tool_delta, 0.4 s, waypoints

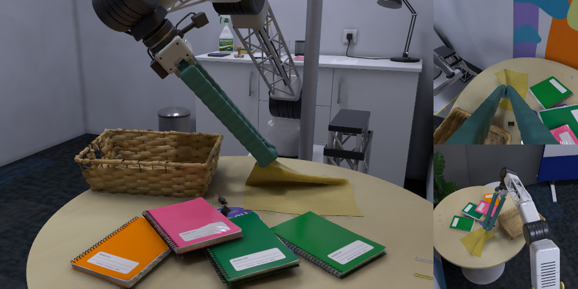R 97 304 889, 62 76 18, 11 15 -98, 0. Camera 1146, 0 31 95, 100 0 0

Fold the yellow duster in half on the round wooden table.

R481522499496500498500
